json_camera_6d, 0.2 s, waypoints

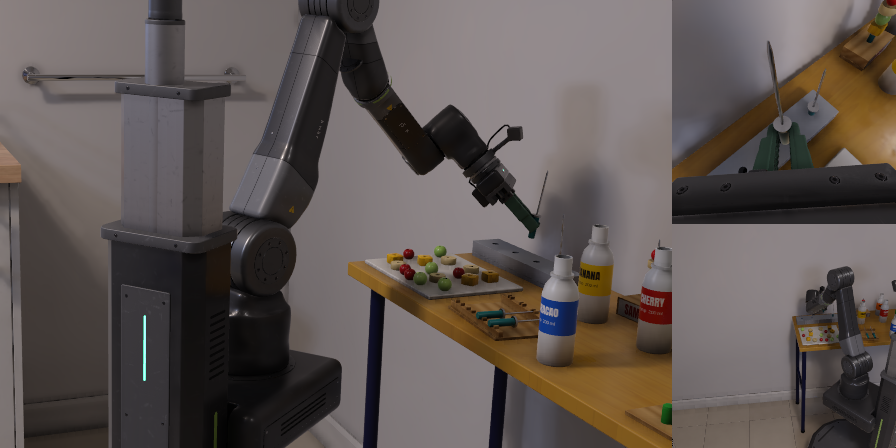R 354 -1 2011, 66 76 -1, -23 18 -96, 11. Base. Camera 1352, 4 -97 -22
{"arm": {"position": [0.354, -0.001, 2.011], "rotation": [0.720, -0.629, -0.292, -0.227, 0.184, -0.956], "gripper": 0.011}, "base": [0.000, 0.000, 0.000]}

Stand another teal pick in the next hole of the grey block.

{"arm": {"position": [0.363, 0.003, 2.018], "rotation": [0.632, -0.706, -0.320, -0.255, 0.201, -0.946], "gripper": 0.007}, "base": [0.000, 0.000, 0.000]}
